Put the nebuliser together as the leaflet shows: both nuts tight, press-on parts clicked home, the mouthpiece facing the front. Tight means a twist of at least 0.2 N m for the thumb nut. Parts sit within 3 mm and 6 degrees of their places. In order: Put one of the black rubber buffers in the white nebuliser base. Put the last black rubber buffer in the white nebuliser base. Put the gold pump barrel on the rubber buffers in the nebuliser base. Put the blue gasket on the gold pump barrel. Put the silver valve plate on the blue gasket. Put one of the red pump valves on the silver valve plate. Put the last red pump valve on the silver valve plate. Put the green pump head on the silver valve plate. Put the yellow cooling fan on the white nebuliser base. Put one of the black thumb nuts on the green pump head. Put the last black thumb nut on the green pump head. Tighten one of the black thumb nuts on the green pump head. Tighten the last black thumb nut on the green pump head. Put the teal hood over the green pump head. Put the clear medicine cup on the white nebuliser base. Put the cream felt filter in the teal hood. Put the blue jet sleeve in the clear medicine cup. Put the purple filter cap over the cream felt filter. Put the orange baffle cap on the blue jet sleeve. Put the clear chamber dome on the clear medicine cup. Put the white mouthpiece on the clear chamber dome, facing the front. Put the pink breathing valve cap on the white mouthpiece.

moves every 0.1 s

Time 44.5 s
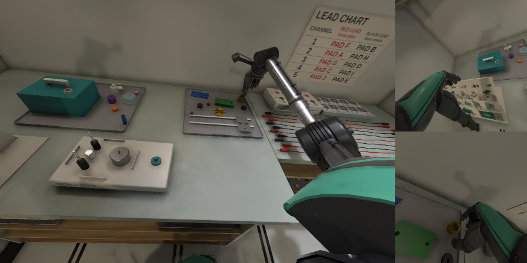C542 R564581413500600499524501597031t515515625i515578625m506543575r490540566l478539559e582553311 L373503298500600500550500413096t515512623i521394624m504394625r487393622l472396602e385507211 E469533

R499501500
hold
hold
hold
R500505503
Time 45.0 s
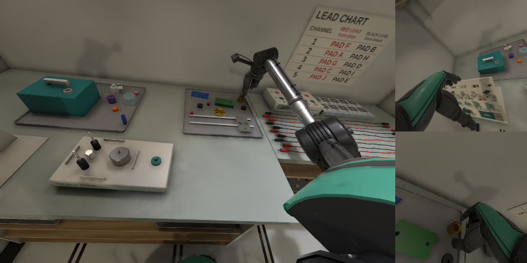C542 R564582413500600499524501597031t515515625i515578625m506543575r490540566l478539559e582553311 L373503298500600500550500413096t515512623i521394624m504394625r487393622l472396602e385507211 E469533

R500511506501500500500
R500515505
R500513502
R500508500
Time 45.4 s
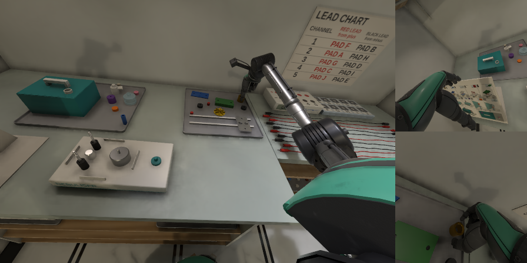C542 R564587415500600500524500597031t515515625i515578625m506543575r490540566l478539559e581554311 L373503298500600500550500413096t515512623i521394624m504394625r487393622l472396602e385507211 E469533

R500503500
hold
hold
hold
Rt500505500i500495500
